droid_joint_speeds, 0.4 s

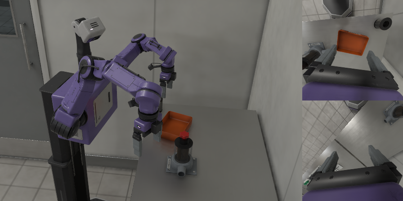R joints 160 -17 -39 81 62 -113 25, 473 -354 425, -1 0 -100, 36 93 -1, 94. L joints 151 79 51 131 -25 -124 90, 357 292 252, 0 0 -100, 6 100 0, 94. Torso joints 819. Base. Camera 776 -1259 1238, -26 80 -55, 95 32 2

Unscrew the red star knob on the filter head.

[-0.11, 0.02, 0.41, 0.00, -0.23, 0.41, 0.69, 0.00, 0.01, 0.00, 0.00, 0.00, 0.01, -0.01, 0.01, 0.00, -0.002, 0.000, 0.000, 0.000]
